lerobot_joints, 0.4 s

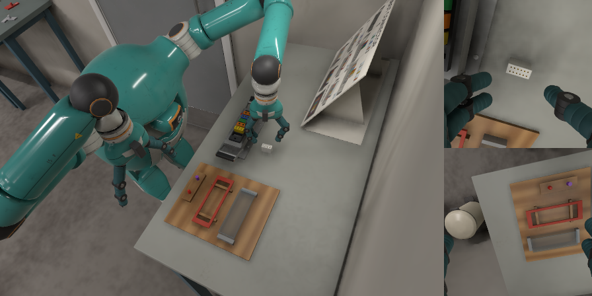R joints 132 83 -60 110 127 -115 -21, 373 -233 260, 0 0 -100, 0 100 0, 126, tips 0 -75 146, 12 74 147, -12 74 147. L joints 131 65 -92 110 -68 76 96, 465 106 74, 2 -10 -99, 89 45 -3, 52, tips 0 35 145, 12 -34 147, -12 -34 146. Torso joints 406. Base. Camera 785 -373 793, -45 42 -79, 80 58 -15
{"right_j1.pos": 131.7, "right_j2.pos": 82.6, "right_j3.pos": -60.1, "right_j4.pos": 110.2, "right_j5.pos": 126.9, "right_j6.pos": -114.9, "right_j7.pos": -21.4, "right_grip.pos": 100, "right_thumb_x.pos": 0.0, "right_thumb_y.pos": -74.9, "right_thumb_z.pos": 145.6, "right_index_x.pos": 11.5, "right_index_y.pos": 73.6, "right_index_z.pos": 146.7, "right_middle_x.pos": -11.5, "right_middle_y.pos": 73.6, "right_middle_z.pos": 146.7, "left_j1.pos": 130.7, "left_j2.pos": 65.0, "left_j3.pos": -92.0, "left_j4.pos": 109.8, "left_j5.pos": -68.2, "left_j6.pos": 76.0, "left_j7.pos": 96.0, "left_grip.pos": 41, "left_thumb_x.pos": 0.0, "left_thumb_y.pos": 35.0, "left_thumb_z.pos": 145.1, "left_index_x.pos": 11.5, "left_index_y.pos": -33.8, "left_index_z.pos": 146.7, "left_middle_x.pos": -11.5, "left_middle_y.pos": -33.8, "left_middle_z.pos": 146.2, "t1.pos": 406.3, "forward.pos": 0.0, "left.pos": 0.0, "turn_left.pos": 0.0}

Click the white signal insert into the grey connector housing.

{"right_j1.pos": 131.7, "right_j2.pos": 82.6, "right_j3.pos": -60.1, "right_j4.pos": 110.2, "right_j5.pos": 126.9, "right_j6.pos": -114.9, "right_j7.pos": -21.4, "right_grip.pos": 100, "right_thumb_x.pos": 0.0, "right_thumb_y.pos": -74.9, "right_thumb_z.pos": 145.6, "right_index_x.pos": 11.5, "right_index_y.pos": 73.6, "right_index_z.pos": 146.8, "right_middle_x.pos": -11.5, "right_middle_y.pos": 73.6, "right_middle_z.pos": 146.8, "left_j1.pos": 129.5, "left_j2.pos": 64.4, "left_j3.pos": -92.5, "left_j4.pos": 109.9, "left_j5.pos": -69.5, "left_j6.pos": 74.7, "left_j7.pos": 96.4, "left_grip.pos": 41, "left_thumb_x.pos": 0.0, "left_thumb_y.pos": 35.2, "left_thumb_z.pos": 145.2, "left_index_x.pos": 11.5, "left_index_y.pos": -33.9, "left_index_z.pos": 145.9, "left_middle_x.pos": -11.5, "left_middle_y.pos": -33.5, "left_middle_z.pos": 146.2, "t1.pos": 406.3, "forward.pos": 0.0, "left.pos": 0.0, "turn_left.pos": 0.0}
